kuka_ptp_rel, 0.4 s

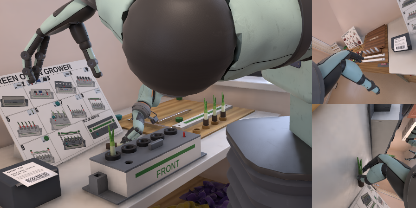R joints 22 74 -58 71 -29 57 -14, 421 -427 13, 71 18 -68, -24 97 0, 1, tips 13 30 104, 13 50 105, 5 37 56. L joints 71 48 -43 119 103 -131 119, 457 114 335, 0 0 -100, -100 0 0, 81, tips 13 10 103, 18 -89 104, 3 -90 105. Torso joints 359. Base. Camera 327 679 421, -2 -97 -25, -100 3 -5

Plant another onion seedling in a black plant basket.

R: PTP_REL {A1 6.33, A2 11.29, A3 -4.16, A4 13.67, A5 -1.53, A6 -7.76, A7 21.51}
R: GRIP(0.0)
R: SET_middle({middle_x 0.1, middle_y 0.1, middle_z -1.4})
L: PTP_REL {A1 -0.07, A2 0.04, A3 0.06, A4 0.01, A5 -0.03, A6 0.03, A7 -0.07}
